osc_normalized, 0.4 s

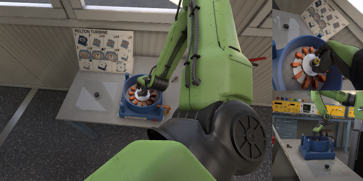R 373 -293 134, -4 -1 -100, 97 -23 -3, 40, tips 15 19 124, 24 74 126, 6 74 125, -10 41 65. Base. Head -37 57. Camera 106 -42 706, 43 -33 -84, -61 -80 0

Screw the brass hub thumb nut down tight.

[0.000, -0.011, 0.011, 0.038, 0.074, 0.301, 0.17, 0.000, 0.000, 0.000, 0.000, 0.000, 0.000, 0.000, 0.000, 0.000, 0.000, -0.002, 0.008, 0.000, 0.000, 0.000, 0.000, 0.000]
